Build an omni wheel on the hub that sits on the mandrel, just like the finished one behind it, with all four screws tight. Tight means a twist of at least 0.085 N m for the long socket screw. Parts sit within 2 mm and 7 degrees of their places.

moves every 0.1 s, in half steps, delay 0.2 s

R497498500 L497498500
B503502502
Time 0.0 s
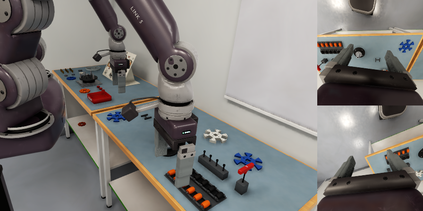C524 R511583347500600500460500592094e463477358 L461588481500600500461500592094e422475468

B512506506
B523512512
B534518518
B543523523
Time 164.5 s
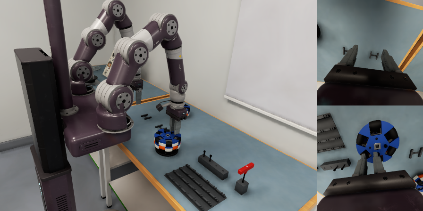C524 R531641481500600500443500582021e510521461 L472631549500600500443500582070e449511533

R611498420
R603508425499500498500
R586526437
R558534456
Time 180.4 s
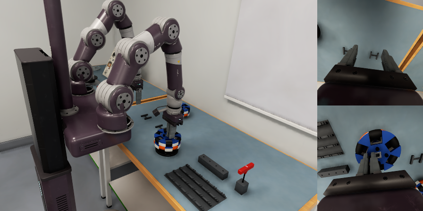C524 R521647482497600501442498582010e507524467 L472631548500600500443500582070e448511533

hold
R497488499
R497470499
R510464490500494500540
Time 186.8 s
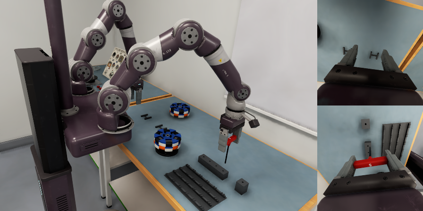C524 R570626441501600499428501430083e518519437 L472631548500600500443500582070e448511533

R411470590502480503500
R411470590501480502500
R410470588501480502500
R408470589502480503500
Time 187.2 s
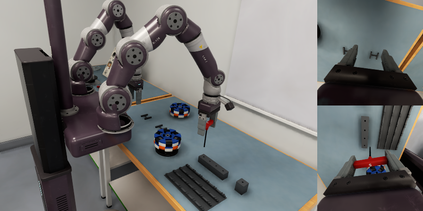C524 R552620461501600500439500421083e505511445 L472631548500600500443500582070e448511533

R411472590502480503500
R414476588501480502500
R424490576501484502500
R436506562502486503500
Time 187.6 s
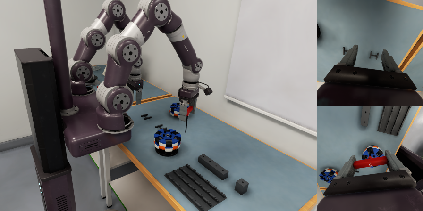C524 R533614480501600499451500413083e493507451 L472631548500600500443500582070e448511533

R461518536
R483520514501496502500
R497512502
hold
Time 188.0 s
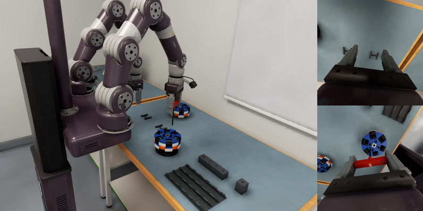C524 R522616491500600499458500409083e490508456 L472631549500600500443500582070e448511533

hold
hold
hold
hold
hold
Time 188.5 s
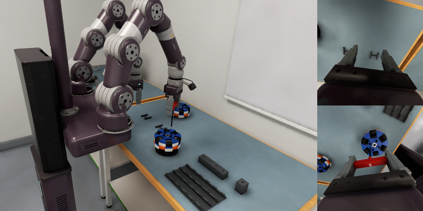C524 R522617491500600500459500409083e491508457 L472631548500600500443500582070e448511533

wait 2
R500522496
R503542494e524516521
R504534495e520512519
R502514499e509504508
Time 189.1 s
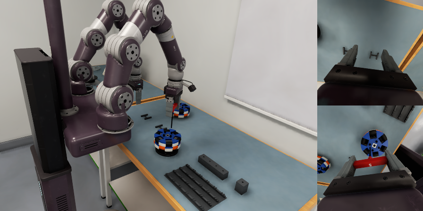C524 R522622490500600499459499409083e493510459 L472631548500600500443500582070e449510533

R499504498e504500502 Le500500500
R496502498
R498504497
R499504498
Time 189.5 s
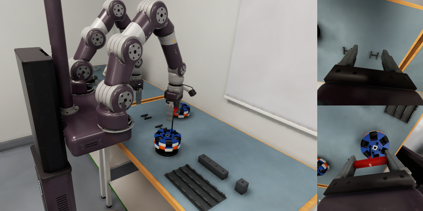C524 R523624490500600500459500409083e495511460 L472631548500600500443500582070e449510533

R500504500
R499504498500508500500
R497502499500546500500
R497500499500588500500
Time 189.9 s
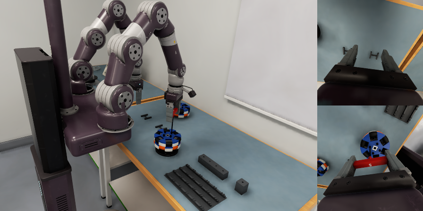C524 R523625490500600500457500410083e495511461 L472631549500600500443500582070e449510533

R497500499500608500500
R499500498500612500500
R497500499500612500500
R497498499500612500500
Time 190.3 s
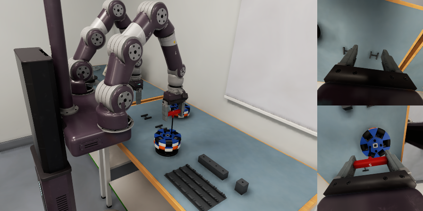C524 R523625490500600500408500462083e495511461 L472631548500600500443500582070e449510533

R497498499500612500500
R497500499500612500500
R497500499500612500500
R497500499500612500500
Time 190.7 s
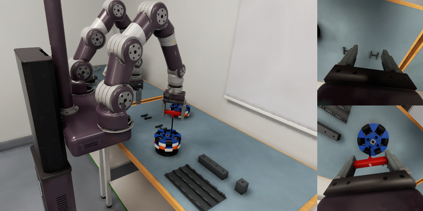C524 R523625490500600500410500543083e495511461 L472631548500600500443500582070e449510533

R499500498500612500500
R499500498502612499500
R499500498502612499500
R500500500500612500500
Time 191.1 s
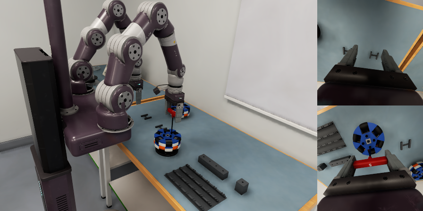C524 R523625491500600500471500596083e495511461 L472631549500600500443500582070e449510533

R500500500500612500500
R499500498500612500500
R499500498502612499500
R499500498500614500500
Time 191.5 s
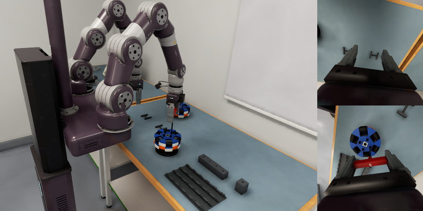C524 R523625491500600500552500585083e495512461 L472631549500600500443500582070e449510533

R500500500500614500500
R499500498499612498500
R499502498499614498500
R499502498500610500500
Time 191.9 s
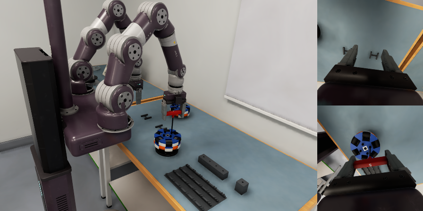C524 R523626491500600500598500518083e495512461 L472631548500600500443500582070e449510533

R499502498500572500500
hold
hold
hold
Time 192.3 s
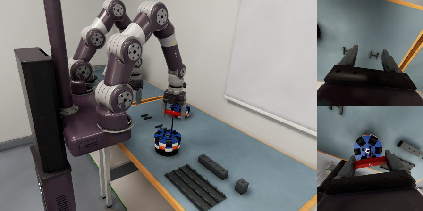C524 R523626491500600500594500465083e495512461 L472631548500600500443500582070e449510533

R499494498
R499486498500492500500
R498484501500454500500
R497492499500412500500
R497496499500392500500
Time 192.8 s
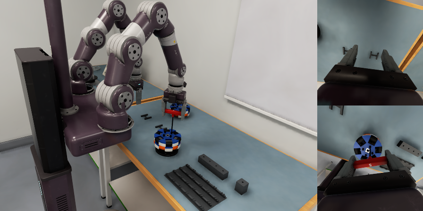C524 R523624491500600500598500479083e494511460 L472631549500600500443500582070e449510533

R499498498503388501500
R499498498503388501500
R499498498500388500500
R497498499500388500500
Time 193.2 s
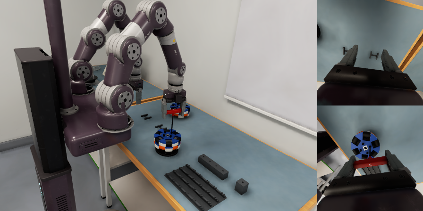C524 R523624491500600500582500557083e494511460 L472631549500600500443500582070e449510533

R497498499500388500500
R499498498500388500500
R498498497500388500500
R498498497501388502500
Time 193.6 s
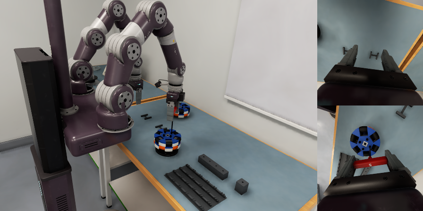C524 R523624491500600500513500599083e494511460 L472631548500600500443500582070e449510533

R498498497500388500500
R499498498500388500500
R497498499500388500500
R499498498500388500500
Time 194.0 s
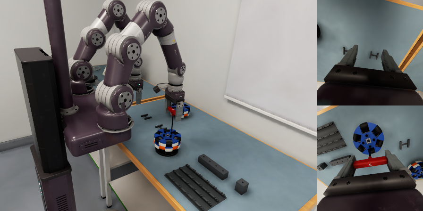C524 R523623490500600500435500576083e494511460 L472631548500600500443500582070e449510533

R498500497500388500500
R499498498500388500500
R499498498500388500500
R499498498500388500500
